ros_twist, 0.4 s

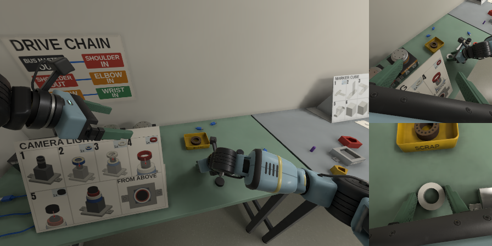R 545 -110 17, 54 15 -83, 27 -96 1, 59. L 456 168 336, 59 -51 -63, -73 -67 -14, 110. Base. Camera 163 -3 546, 80 -3 -60, -4 -100 0

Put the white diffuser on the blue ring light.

right_twist: {linear: {x: 0.000, y: 0.000, z: 0.011}, angular: {x: 0.00, y: 0.00, z: 0.00}}
right_gripper: {position: 0.045}
left_twist: {linear: {x: 0.000, y: 0.000, z: 0.000}, angular: {x: 0.00, y: 0.00, z: 0.00}}
left_gripper: {position: 0.110}
cmd_vel: {linear: {x: 0.000, y: 0.000}, angular: {z: 0.000}}
